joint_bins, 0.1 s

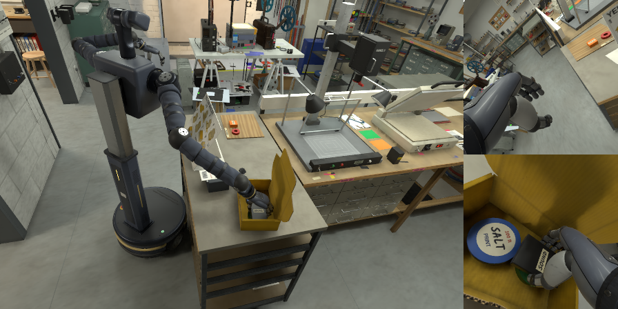R joints 110 137 -122 53 113 -34 -39, -41 -826 904, 0 0 -100, 54 -84 0, 64, tips 15 8 124, 21 87 125, 4 87 125, -13 87 122, -27 82 109. L joints 89 78 -75 132 87 -55 16, 444 210 1200, 13 -11 -99, -75 64 -17, 44, tips 15 -17 124, 21 -76 125, 4 -76 125, -13 -76 121, -28 -79 110. Torso joints 811. Base. Camera -805 -1044 1860, 69 35 -63, 50 -86 8

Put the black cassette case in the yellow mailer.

128 128 128 128 128 128 128 133 128 114 130 128 136 129 127 132 129 128 130 128 128 128 128 128 128 128 128 128 128 128 115 128 128 128 128 128 128 128 128 128 128 128 128 128 128 128 128 128 128 128
